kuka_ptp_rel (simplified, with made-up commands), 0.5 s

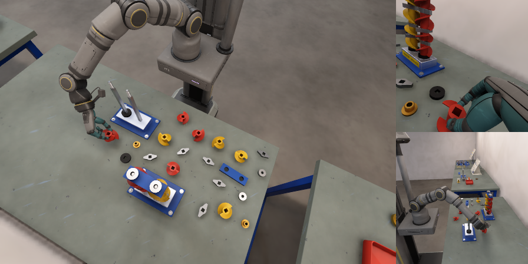R joints 19 55 -10 75 68 57 -71, 583 -78 831, -13 48 -86, 97 26 0, 12, tips 13 21 105, 12 55 106, 5 37 56. Torso joints 516. Base. Camera 707 327 1502, -41 -12 -90, -44 90 8

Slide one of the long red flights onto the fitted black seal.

PTP_REL {A1 0.14, A2 -10.49, A3 -5.66, A4 -5.91, A5 -5.90, A6 12.06, A7 13.26}
GRIP(0.0)
SET_index({index_x 0.4, index_y -0.9, index_z -0.7})
SET_middle({middle_x 0.1, middle_y 0.6, middle_z -3.1})
